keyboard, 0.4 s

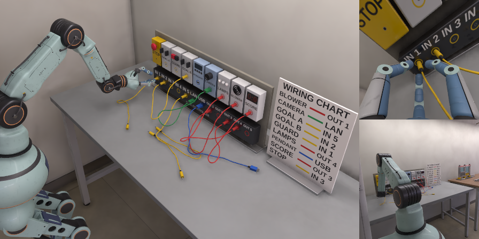R -155 954 1673, 81 21 55, 9 88 -47, 30, tips 0 -23 147, 20 12 147, -20 11 147. Base. Camera 1044, 0 59 81, 100 1 0

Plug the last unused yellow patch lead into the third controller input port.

> a10 r32 s48 k10 q1 j5 x4 thumb 0 3 -1 index -4 -3 -2 middle 4 -2 -1
